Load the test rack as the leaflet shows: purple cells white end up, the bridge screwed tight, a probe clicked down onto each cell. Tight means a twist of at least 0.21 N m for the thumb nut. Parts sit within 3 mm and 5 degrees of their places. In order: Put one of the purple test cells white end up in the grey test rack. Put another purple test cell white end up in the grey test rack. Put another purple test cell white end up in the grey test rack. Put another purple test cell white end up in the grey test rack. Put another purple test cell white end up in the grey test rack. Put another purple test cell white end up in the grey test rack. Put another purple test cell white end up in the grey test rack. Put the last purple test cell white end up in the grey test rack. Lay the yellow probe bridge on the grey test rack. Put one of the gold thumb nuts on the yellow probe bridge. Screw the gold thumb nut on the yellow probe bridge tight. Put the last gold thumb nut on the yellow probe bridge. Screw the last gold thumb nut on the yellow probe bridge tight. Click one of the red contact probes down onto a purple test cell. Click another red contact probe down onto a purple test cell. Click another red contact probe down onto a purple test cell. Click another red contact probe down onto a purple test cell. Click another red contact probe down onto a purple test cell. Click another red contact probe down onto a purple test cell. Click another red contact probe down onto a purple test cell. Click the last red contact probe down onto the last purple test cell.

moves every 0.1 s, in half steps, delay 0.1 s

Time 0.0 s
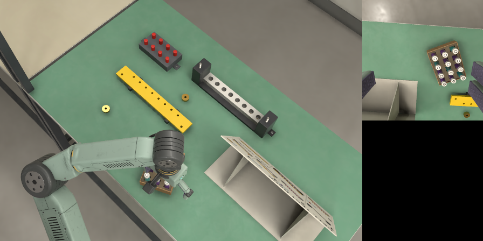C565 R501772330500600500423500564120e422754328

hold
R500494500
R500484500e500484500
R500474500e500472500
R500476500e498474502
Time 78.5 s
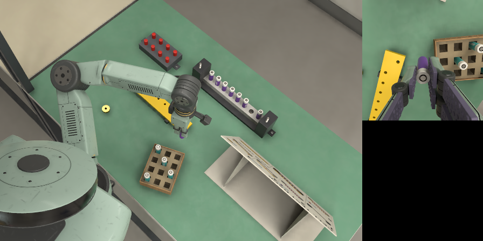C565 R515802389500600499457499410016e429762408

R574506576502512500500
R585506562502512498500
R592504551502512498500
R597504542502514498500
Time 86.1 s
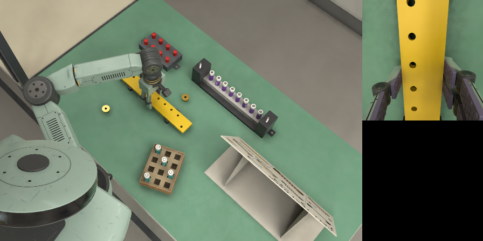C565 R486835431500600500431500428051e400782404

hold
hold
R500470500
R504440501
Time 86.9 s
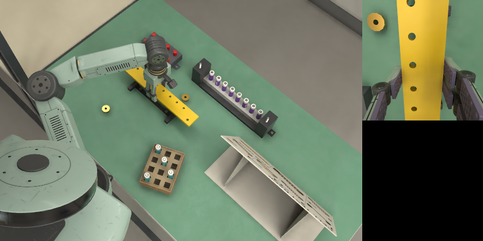C565 R495817431500600500431500428051e410772406

R601462496
R605466497
R603466497
R603464497
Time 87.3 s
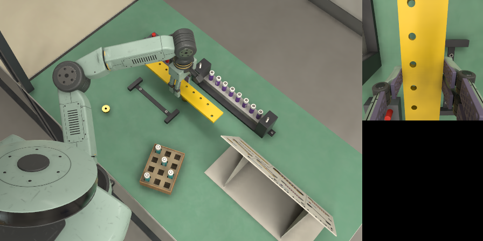C565 R517809431499600499431499428051e432767411

R603466497
R602468499
R603468497
R603470497
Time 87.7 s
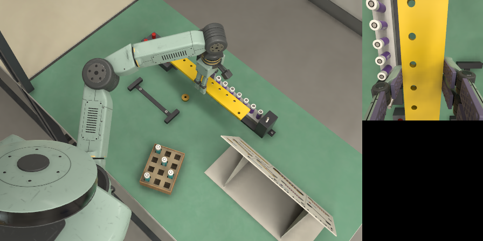C565 R539802431499600499431499428051e455764410

R603480497
R596498499
R571524500
R535544501
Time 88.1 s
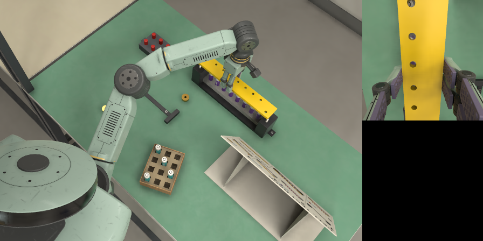C565 R559801430499600499431499428051e476764405

R512534502
R502514500
R500502500
hold
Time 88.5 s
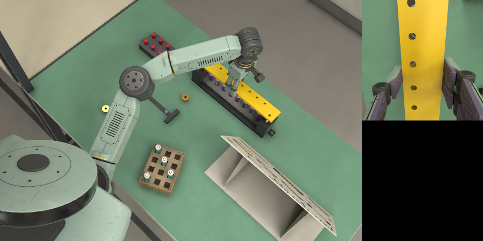C565 R561806430500600500431500428051e476767405

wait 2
R500506500
R500516500
R500518500
R500516500
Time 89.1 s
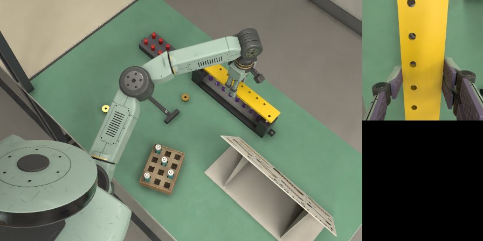C565 R561809430500600500431500428051e476768406

R500520500
R498528500
R498526500
R500520500
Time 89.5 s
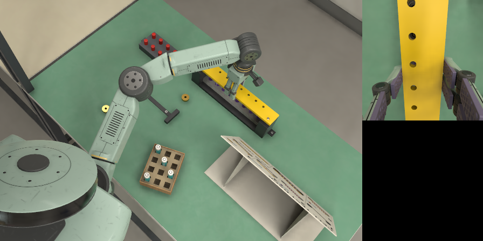C565 R561814430500600500431500428051e475771407

R500510500
hold
hold
R500504500500500500513
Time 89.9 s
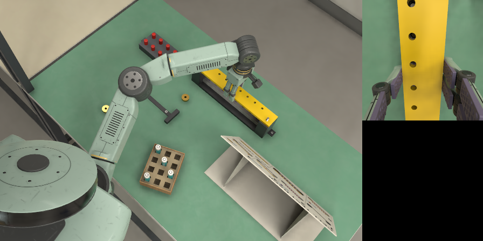C565 R561816430500600500431500428051e475771408

hold
hold
hold
hold
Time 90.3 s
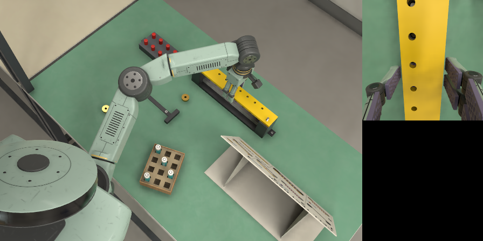C565 R560816430500600500431500428064e475771408

hold
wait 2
R500468500500498500500
R494440499500492500500
R462440496500476500500
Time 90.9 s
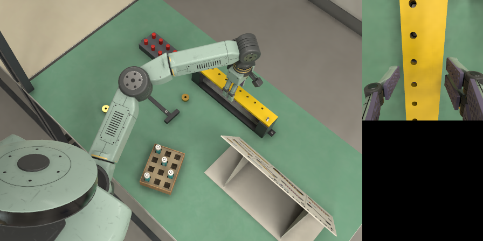C565 R560810430500600500433500426064e475768406

R426458495500458500500
R401482496500450500500
R393500494500448500500
R389510494500446502500
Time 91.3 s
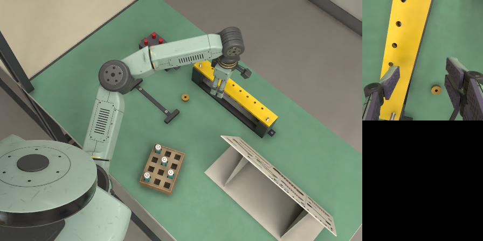C565 R541805429501600501462501408064e455763410

R385512493498446502500
R383512492498444502500
R383510492498444502500
R387510491498446500500
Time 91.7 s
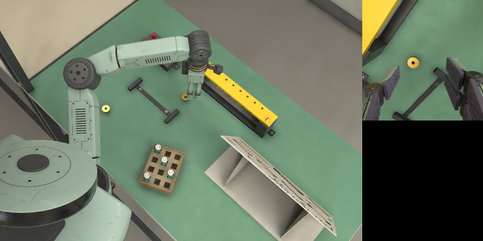C565 R517807427500600501501501400064e430761408

R387512493498446502500
R387512493498446502500e396510468
R387510493498446502500e398526469
R383512492498444502500e398520459
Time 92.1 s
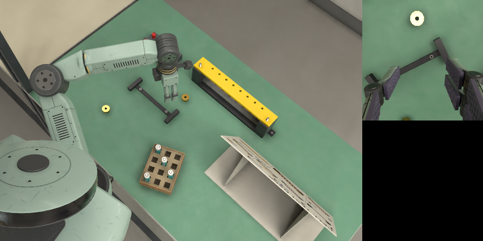C565 R493809425501600500540500408064e407762401

R385512493498446502500
R387512493500446502500
R385512493500446502500
R387510493498446502500
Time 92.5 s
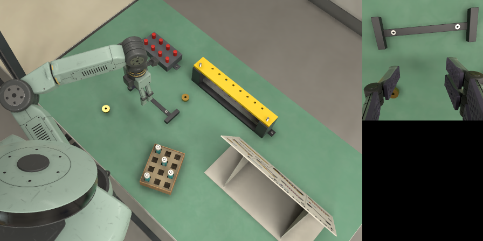C565 R469812423500600501573500431064e387763387

R385514493498444500500
R391526492500446500500
R404540492500448502500
R435552497498456502500
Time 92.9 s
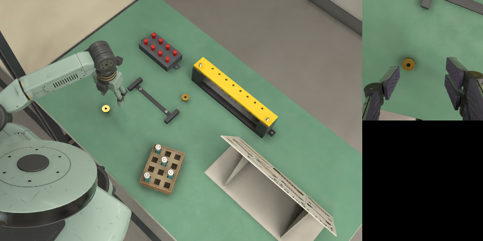C565 R446817421501600500594499466064e372765370

R465556499500468502500
R488538500500484502500
hold
R500502500
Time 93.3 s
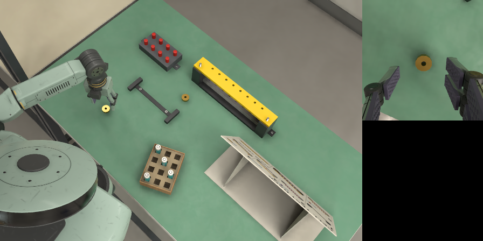C565 R441825421500600500598500480064e369767367

hold
hold
hold
R500510498500484500474
R500522498500470500500
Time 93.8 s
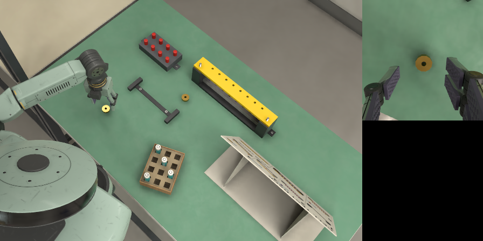C565 R441826421500600500598500481064e369767367

R500528498500466500500
R502530498500472500500
R502536498500484500500
R502538500
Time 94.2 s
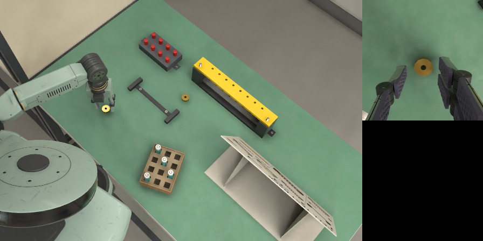C565 R442832421500600500600500504038e369767367

R500526500
hold
hold
hold
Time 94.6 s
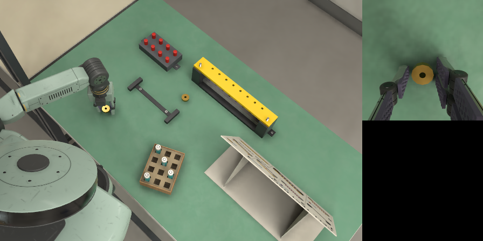C565 R442836421500600500600500504038e369769367

R500500500500500500462
hold
hold
hold
hold
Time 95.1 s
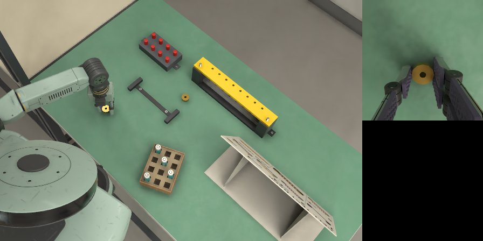C565 R442836421500600500600500504028e369769367

hold
hold
hold
hold
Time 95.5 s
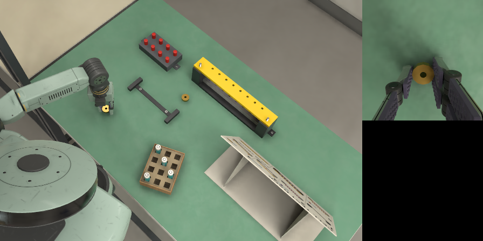C565 R442836421500600500600500504027e369769367

hold
R504470499500496500500
R515440497500490500500e510480502
R542428494500486500500e519492526
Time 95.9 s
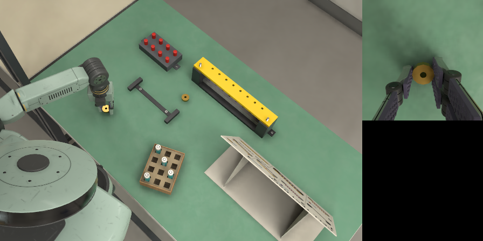C565 R442832420500600500600500507027e370766367

R571434490500482500500e535486546
R592446488500480500500e550486563
R599460486500480500500e559492571
R603464484500480500500e567486571
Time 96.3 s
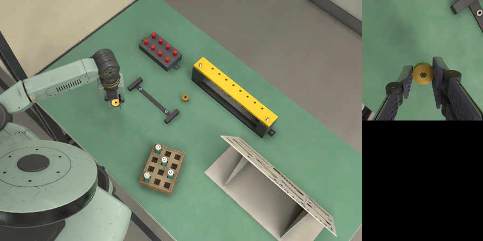C565 R458819418500600500598500520027e379764380

R601468484500482500500e571494570
R604466482500482498500e579488563
R605468485498480498500e586490560
R603468486500480500500e588492557
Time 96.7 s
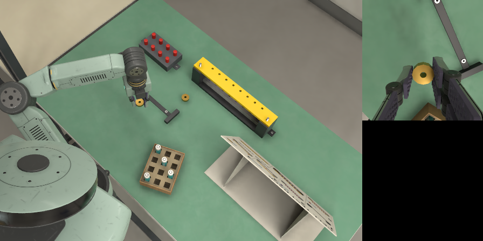C565 R480812415500600500594500534027e396761394

R603468484500480500500e593484546
R603466484500480498500e596486540
R601466484500482498500e597494536
R599468486500482498500e597486526
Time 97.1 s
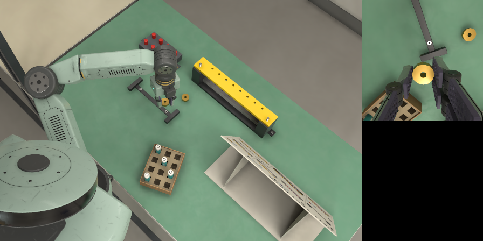C565 R503805412500600500588500547027e417759404

R601468484500480500500e601478515
R603466484502480500500e607494516
R605466485502482498500e608498510
R603468484500480498500e605488497
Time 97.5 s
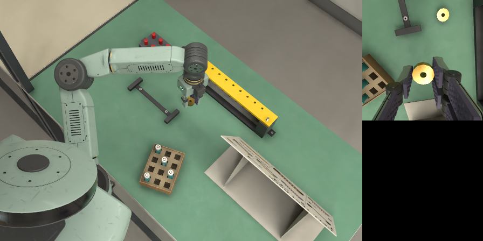C565 R525797409499600500580501560027e440757407

R601468484500480498500
R601468484502482498500
R603468484502482498500
R601468486502480498500
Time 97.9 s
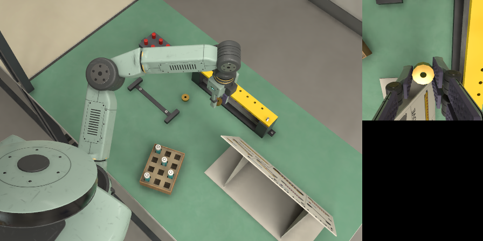C565 R547791406499600499571501570027e463752403

R603466486500480498500
R601466486500482498500
R603468484502482498500
R601480486502480498500
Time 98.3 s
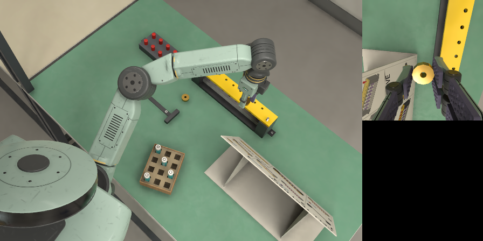C565 R569783403499600499560502580027e488752391

R597494487502482498500
R569520492502486498500
R540542496504488499500
R515538505502492498500
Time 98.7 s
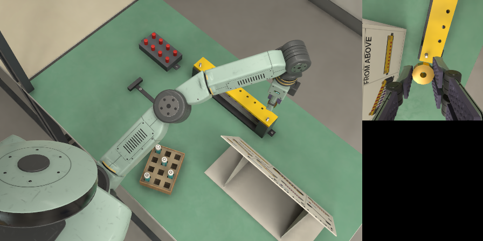C565 R586785400499600499550501587027e505756379

R504518503
R500504500
R500500500
hold
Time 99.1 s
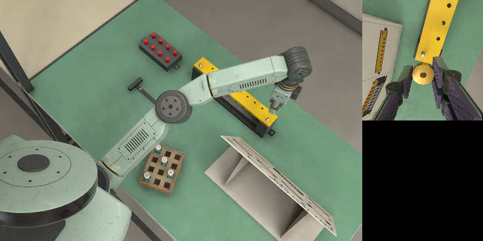C565 R588788401500600500548500588027e505757381

hold
R498526500
R498554498
R498570500
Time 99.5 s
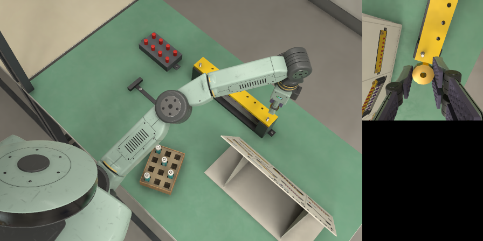C565 R587792400500600500548500588027e503759384

R500566500
R500552500
R498536500
R498526500
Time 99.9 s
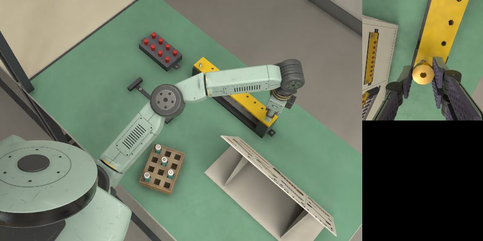C565 R587805400500600500548500588027e500763389

R500514502
R500508500
hold
hold
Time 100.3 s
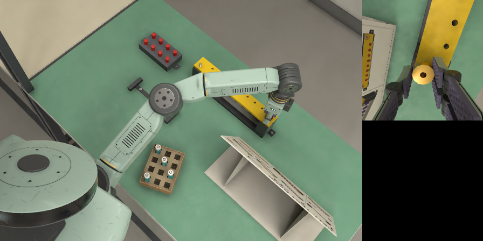C565 R587808400500600500548500588027e499764390

hold
R500506500
R500512500500504500500
R500510500500528500500
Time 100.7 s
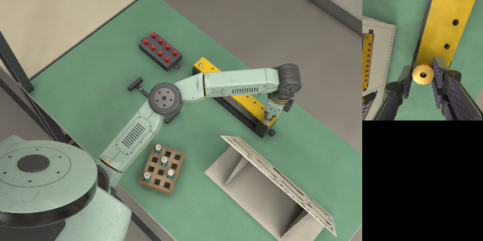C565 R587809401500600500549500587027e499765391

R500504500500556500500
R500502500500584500500
R500502500500602500500
R500502500500608500500
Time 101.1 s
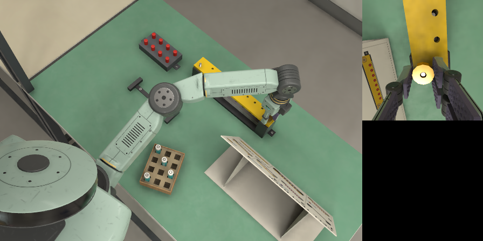C565 R587810401500600500588500547027e499766391

R500502500500612500500
R500502500500614500500
R500502500500614500500
R500502500500610500500
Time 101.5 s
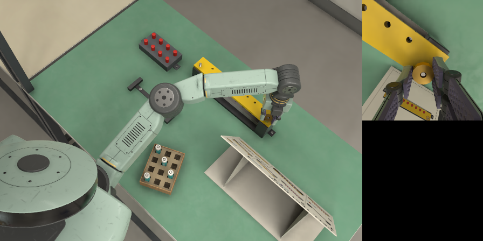C565 R587810401500600500594500467027e499768392

R500502500500612500500
R500502500500614500500
R500502500500612500500
R500502500500612500500
